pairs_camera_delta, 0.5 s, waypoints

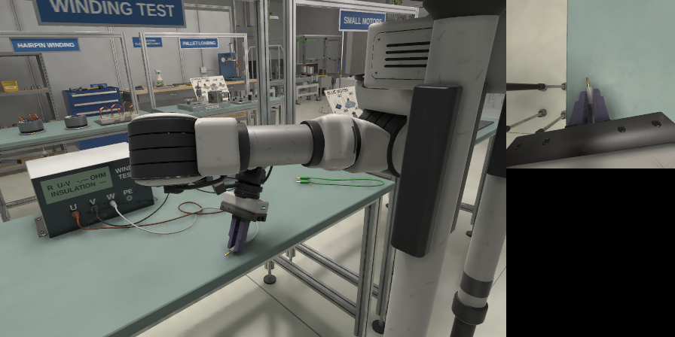R -43 185 738, -22 98 0, -77 -17 61, 11. Base. Camera 442, -5 -94 -34

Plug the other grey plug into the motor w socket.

position x=-34 y=-81 z=+51 rotation rx=+0.6 ry=+11.1 rz=+4.4 grip=-11
